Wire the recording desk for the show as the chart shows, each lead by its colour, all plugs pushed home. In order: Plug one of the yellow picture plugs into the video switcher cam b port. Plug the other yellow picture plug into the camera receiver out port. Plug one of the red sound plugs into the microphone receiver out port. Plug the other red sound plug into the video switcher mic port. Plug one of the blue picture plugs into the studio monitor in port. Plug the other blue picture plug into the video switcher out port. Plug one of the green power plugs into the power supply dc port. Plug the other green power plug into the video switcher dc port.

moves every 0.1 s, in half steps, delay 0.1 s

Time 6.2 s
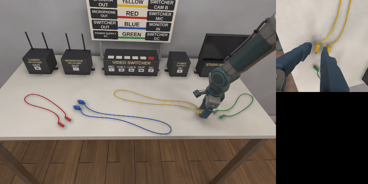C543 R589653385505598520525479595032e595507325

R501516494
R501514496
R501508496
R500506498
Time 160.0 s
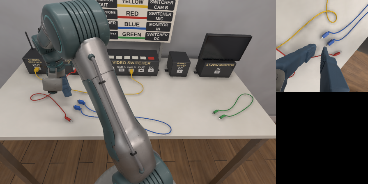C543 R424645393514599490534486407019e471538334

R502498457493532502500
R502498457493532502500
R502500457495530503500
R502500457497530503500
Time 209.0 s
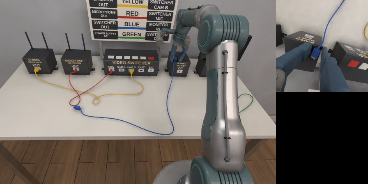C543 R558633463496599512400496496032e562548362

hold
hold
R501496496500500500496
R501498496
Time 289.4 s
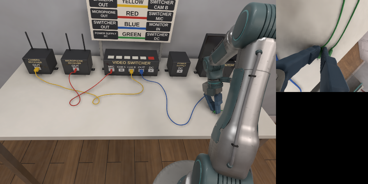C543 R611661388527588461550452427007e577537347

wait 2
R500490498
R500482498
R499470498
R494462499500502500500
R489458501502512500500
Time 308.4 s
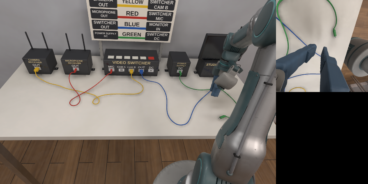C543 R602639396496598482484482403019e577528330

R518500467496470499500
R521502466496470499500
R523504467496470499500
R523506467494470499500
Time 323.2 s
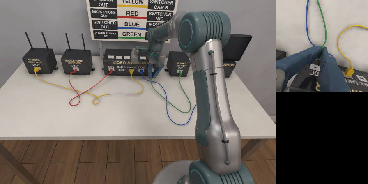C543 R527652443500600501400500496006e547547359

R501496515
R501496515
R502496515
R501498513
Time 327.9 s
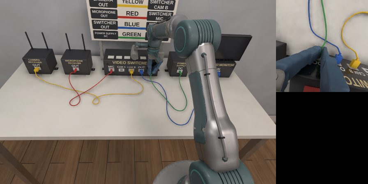C543 R527652453500600500400500496005e546554365

R500498506502500500500
R500498506
R502498507
R502498507
R502498509
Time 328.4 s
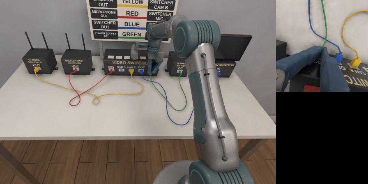C543 R527652453500600500400500496005e546554366

hold
R501498511
hold
R500498498500500500500
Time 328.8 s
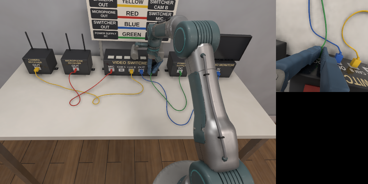C543 R527652453500600500400500496004e546555366

R500498498502500500500
hold
hold
hold
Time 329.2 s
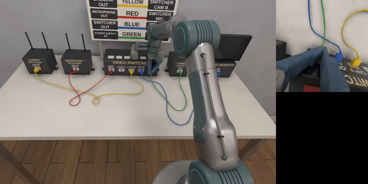C543 R527652454500600500400500496000e546554366

hold
R502496499502500500515
R502496499
R502494499
hold
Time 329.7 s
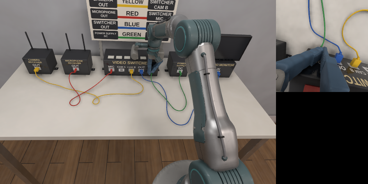C543 R527652454500600501400500496000e546554365

R500500498
hold
hold
R501498496
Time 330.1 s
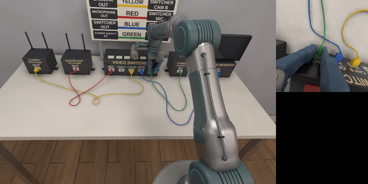C543 R527652454500600501400500496015e546554365

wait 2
R503498497
R501498494
R502500492
R502502492
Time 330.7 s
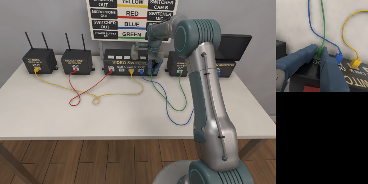C543 R527652453500600501400500496015e546553365

R503504495
hold
R502500499
R502500499500500500485
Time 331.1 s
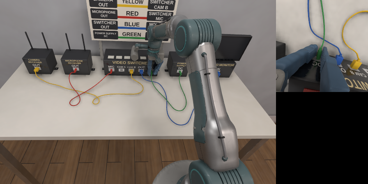C543 R527653452500600501400500496015e546553365

hold
hold
hold
hold
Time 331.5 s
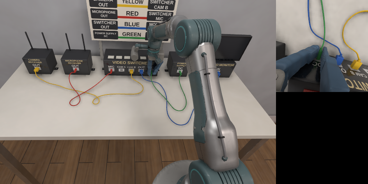C543 R527653453500600501400500496010e546553365

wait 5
R502498500
hold
R501498502
R501496504
hold
R502496507
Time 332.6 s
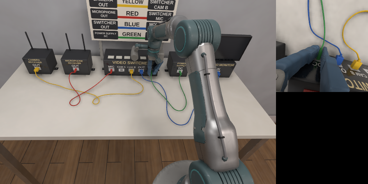C543 R527653453500600501400500496010e546554366

hold
R502498509
hold
R501498511
hold
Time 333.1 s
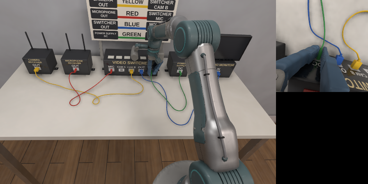C543 R527653453500600500400500496010e546554366

R502498499502500500500
hold
hold
hold
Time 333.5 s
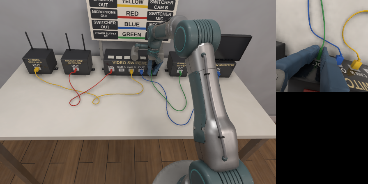C543 R527653453500600500400500496010e546554366

hold
hold
R502498499
R503498497
hold
R501498496
R501498494
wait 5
R503498497500500500514
R501498496500500500512
hold
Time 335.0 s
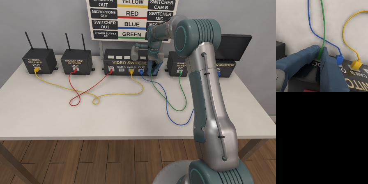C543 R527653453500600501400500495010e546553365

hold
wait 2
R500496498
R499494498
R499492496
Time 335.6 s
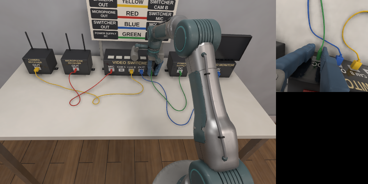C543 R527653452500600501400500496022e546553365

R500484494
R500476490
R499470485
R500468482
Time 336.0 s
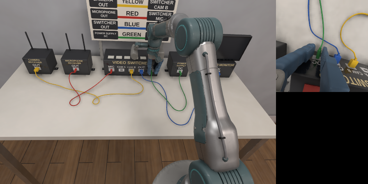C543 R527650451500600501400500496022e546552364

R501464478
R502466476
R500478484
hold
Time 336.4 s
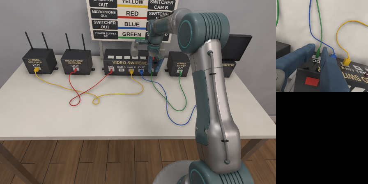C543 R527643447500600501400500496022e547547359

R500498498
hold
R503494497500500500503
R502492492
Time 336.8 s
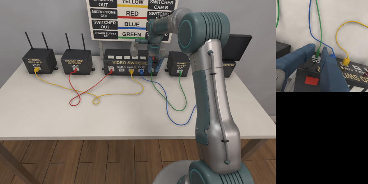C543 R526643447500600501400500496022e547547359

R501488486500500500508
R502482476
R502476467500502500507
R501470461
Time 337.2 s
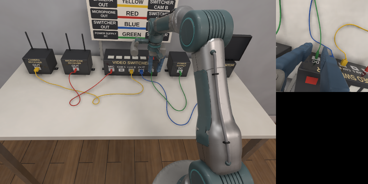C543 R527641444500600501400500496034e547545356

R500464457500500500509
R500458451
R499456446498500500509
R501458447
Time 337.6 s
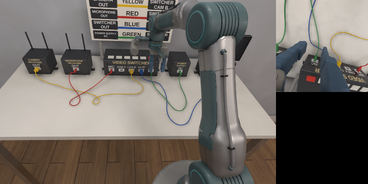C543 R527635436500600501400500496046e548538348

R501460447498500500507
R503460447
R502460449500500500505
R502466457
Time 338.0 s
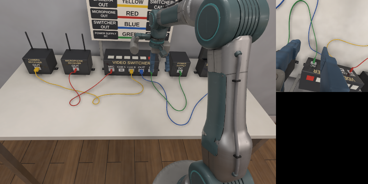C543 R526626424500600501400500496066e550531337

R502474466498500500503
R500482475
R500486484
R500490490
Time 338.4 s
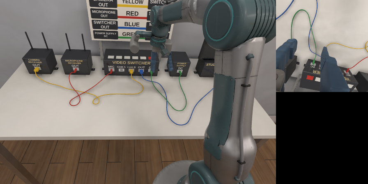C543 R526621417500600500400500496070e551528330

hold
hold
hold
hold
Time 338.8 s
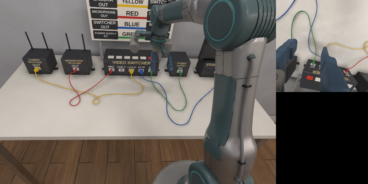C543 R526620417501600500400501496070e551527330

hold
hold
hold
hold
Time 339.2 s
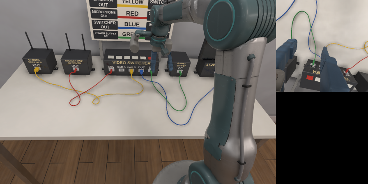C543 R526620417501600500400501496070e551527330

done
